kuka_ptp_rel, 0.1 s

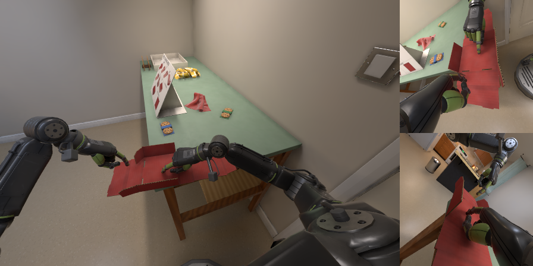R joints 28 41 -37 112 67 -54 -31, 461 -95 854, 26 20 -94, 33 90 28, 0, tips 33 78 95, 29 110 121, 5 41 64, -10 37 59, -22 37 54. L joints 58 28 -40 88 68 -97 -26, 516 151 926, -9 22 -97, -37 90 24, 0, tips 32 -78 94, 29 -110 121, 5 -40 64, -9 -37 58, -22 -37 55. Torso joints 395. Base. Camera 99 -35 1372, 69 -30 -66, -40 -92 0

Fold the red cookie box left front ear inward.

R: PTP_REL {A1 -0.05, A2 0.22, A3 0.12, A4 -0.01, A5 0.30, A6 0.05, A7 -0.21}
R: SET_index({index_x -0.6, index_y -1.6, index_z 0.5})
